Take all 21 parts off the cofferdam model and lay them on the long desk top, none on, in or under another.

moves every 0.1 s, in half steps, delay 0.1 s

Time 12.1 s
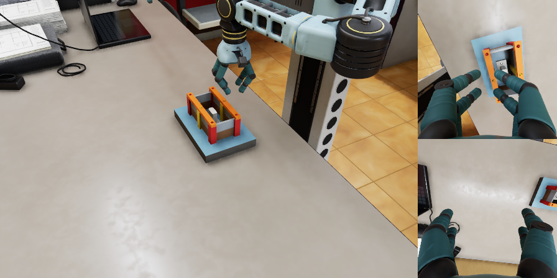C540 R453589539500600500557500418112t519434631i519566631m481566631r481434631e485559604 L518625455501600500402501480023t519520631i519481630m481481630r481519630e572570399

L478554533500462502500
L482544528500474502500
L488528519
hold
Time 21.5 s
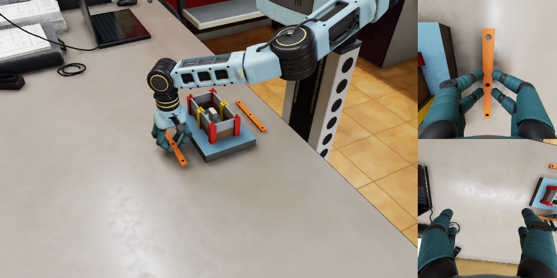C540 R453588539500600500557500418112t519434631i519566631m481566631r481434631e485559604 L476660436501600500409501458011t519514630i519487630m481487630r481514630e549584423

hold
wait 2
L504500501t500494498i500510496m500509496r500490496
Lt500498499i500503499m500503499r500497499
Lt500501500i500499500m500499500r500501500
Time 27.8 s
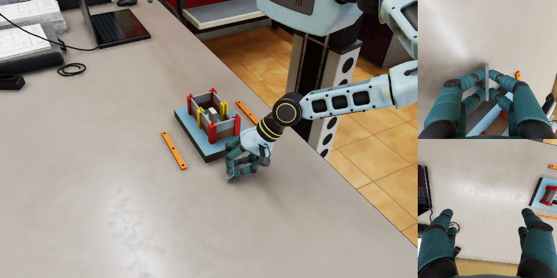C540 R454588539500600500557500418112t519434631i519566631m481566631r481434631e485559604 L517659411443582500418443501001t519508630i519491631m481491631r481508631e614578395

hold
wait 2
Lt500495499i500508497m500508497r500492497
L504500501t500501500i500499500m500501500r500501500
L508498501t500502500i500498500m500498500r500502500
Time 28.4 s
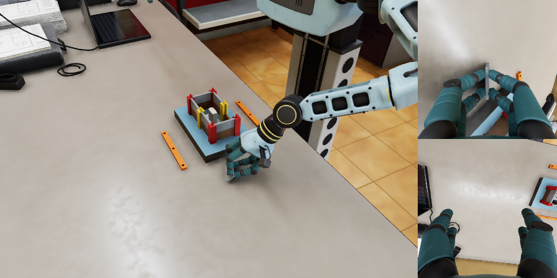C540 R454588539500600500557500418112t519434631i519566631m481566631r481434631e485559604 L517660411443582500418443501001t519508630i519491631m481491631r481508631e614579395

L514494502t500504500i500496500m500496500r500504500
L522484501t500507500i500493500m500493500r500507500
L528472500t500507500m500493500r500507500
L520448501503496494500i500496500m500495500r500505500
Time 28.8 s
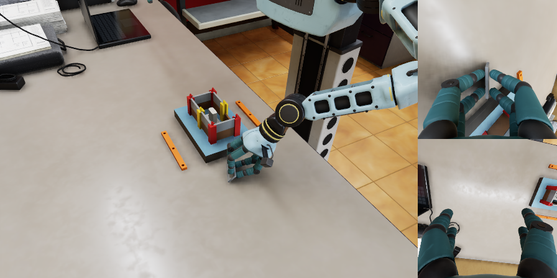C540 R453588539500600500557500418112t519434631i519566631m481566631r481434631e485559604 L519659412443582500418443501009t519512631i519487631m481487631r481512631e616578395

L510426503504492488500
L495412511505484478500
L485408522506480470500
L473416539509478465500
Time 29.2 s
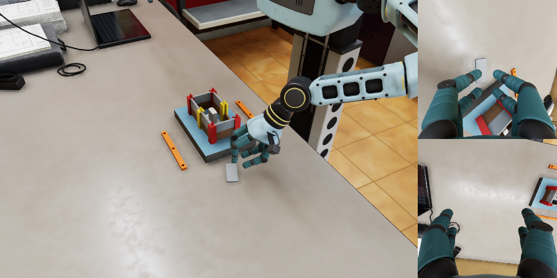C540 R454588539500600500557500418112t519434631i519566631m481566631r481434631e485559604 L521648412448585499415448496018t519517631i519483631m481483631r481517631e619574395

L465428556509476465500e395490487
L455448571507476465500e372496492
L450466578507476463500e354496504
L445482584507476463500
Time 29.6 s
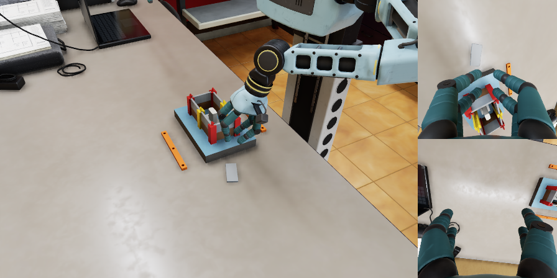C540 R454588539500600500557500418112t519434631i519566631m481566631r481434631e485559604 L516636420467594497408467481018t519517631i519483631m481482631r481517631e604572393

L445492586507476465500
L447500584506476467500
L452504577506478470500
L462506564505484478500
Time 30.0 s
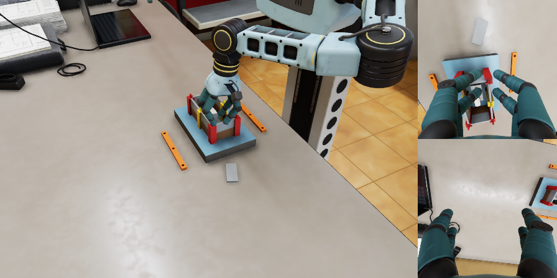C540 R453588539500600500557500418112t519434631i519566631m481566631r481434631e485559604 L506634435489599498407489466018t519517631i519483631m481482631r481517631e578573397

L472508547504490486500
L486506528
L496502512
hold
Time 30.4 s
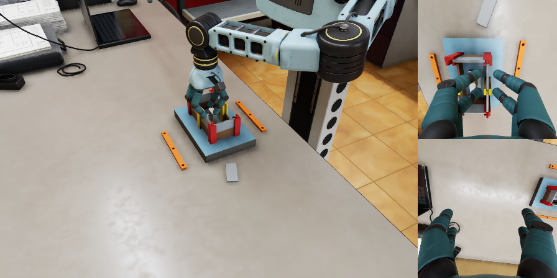C540 R453589540500600500557500418112t519434631i519566631m481566631r481434631e485559604 L501635444500600500409500459018t519517631i519483631m481482631r481517631e566575404

hold
L502500498500500500500
hold
hold
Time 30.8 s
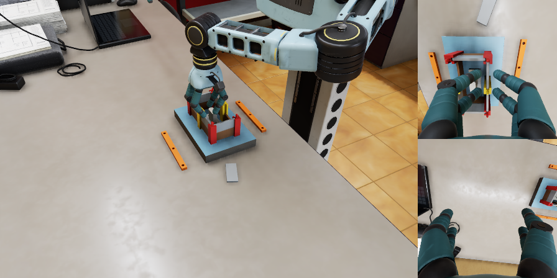C540 R453588539500600500557500418112t519434631i519566631m481566631r481434631e485559604 L500635444500600500409500459018t519517631i519483631m481482631r481517631e565575404

L502524500t500496500i500505500m500506500r500495500
L502548500
L502552500t500496500i500505500
L502538500t500496500i500505500m500506500r500495500
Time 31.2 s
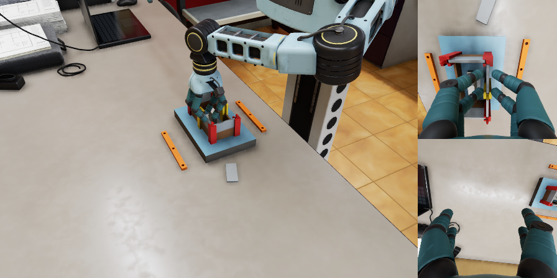C540 R453588540500600500557500418112t519434631i519566631m481566631r481434631e485559604 L500641444501600500409501459011t519514631i519486631m481487631r481514631e565576405

L504520501t500496500i500505500m500506500r500495500
L504508501t500496500i500505500m500506500
Lt500496500i500505500m500501499
Lt500499500i500504499m500505498r500496499
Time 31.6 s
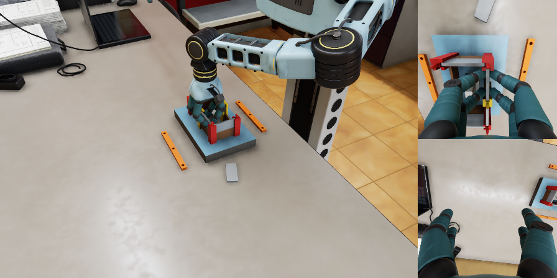C540 R453588540500600500557500418112t519434631i519566631m481566631r481434631e485559604 L500644444500600500409500459003t519510631i519491632m481491632r481511631e565578405

Lt500495498i500509496m500511495r500490496
L502498498t500491496i500515492m500517492r500484493
L502486500t500490495i500516492m500517492r500483492
L502468500i500515492r500484492
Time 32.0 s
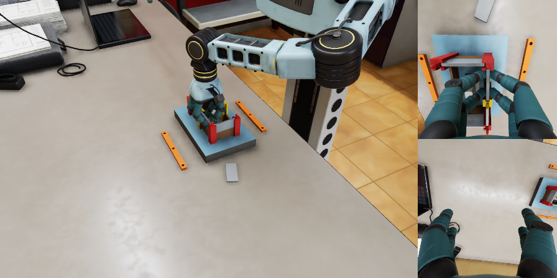C540 R453589539500600500557500418112t519434631i519566631m481566631r481434631e485559604 L500644444500600500409500459001t519509631i519492631m481492631r481509631e565578405

L502438500
L502412498
L500404498
L494414497500502502500
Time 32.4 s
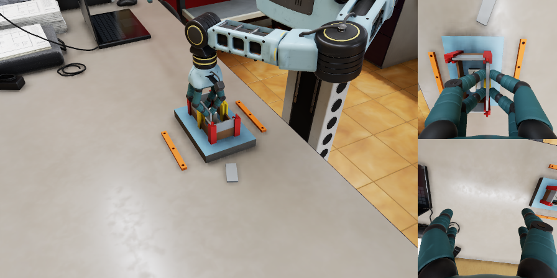C540 R453588539500600500557500418112t519434631i519566631m481566631r481434631e485559604 L500633444500600500409500459001t519509630i519492631m481492631r481509631e565575404

L471450490499506510500
L448488483495512520500
L428526477494518528500
L420550476492524533500
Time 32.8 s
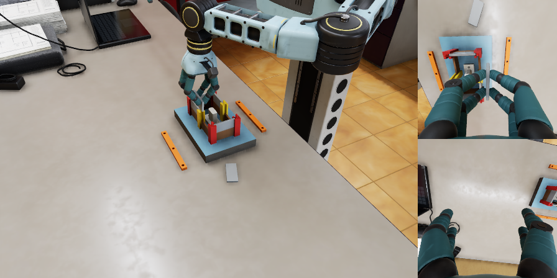C540 R453588540500600500557500418112t519434631i519566631m481566631r481434631e485559604 L494625443493600499407493463001t519509630i519492631m481492631r481509631e564570404

L419562473491526537500
L419568473491526539500
L421570474493526539500
L420572476493526539500
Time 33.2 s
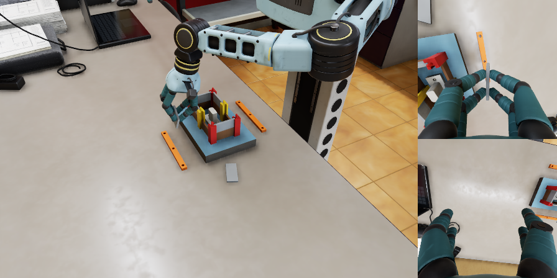C540 R453588539500600500557500418112t519434631i519566631m481566631r481434631e485559604 L479636438473596497406473478001t519509630i519492631m481492631r481509631e563575406

L423574474493526539500e494538515
L427578474491524539500
L442578480491522535500
L458574484494518530500
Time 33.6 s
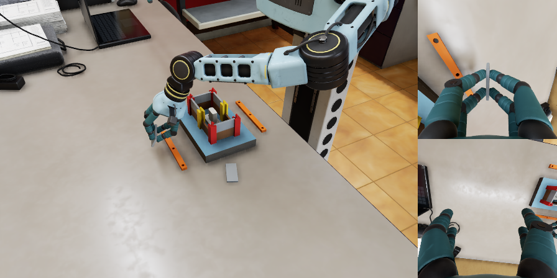C540 R453589539500600500557500418112t519434631i519566631m481566631r481434631e485559604 L464649434452588499412452493001t519509630i519492631m481492631r481509631e561582409

L477562491495512520500
L491546495498506512500
L500528500
hold
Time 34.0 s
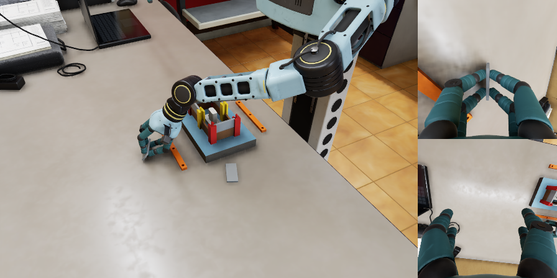C540 R453588539500600500557500418112t519434631i519566631m481566631r481434631e485559604 L459659432444583501417444500001t519509630i519492631m481492631r481509631e560588412

hold
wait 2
Lt500496498i500508496m500508496r500492496
L506498499t500499500i500499500m500499500r500499500
L510496499t500502500i500498500m500498500r500502500
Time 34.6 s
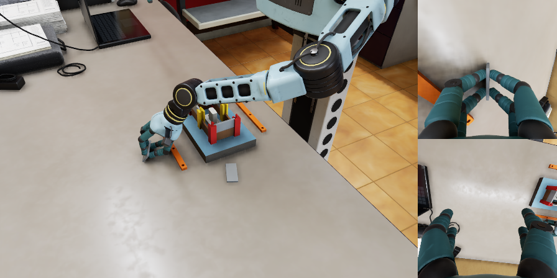C540 R453589539500600500557500418112t519434631i519566631m481566631r481434631e485559604 L459660432443582501418443500001t519510630i519492631m481492631r481510631e561589413

L516492498t500504500i500496500m500496500r500504500
L522482499t500508500i500492500m500492500r500508500
L528470500
L524440503501496494500t500504501i500495500r500504500
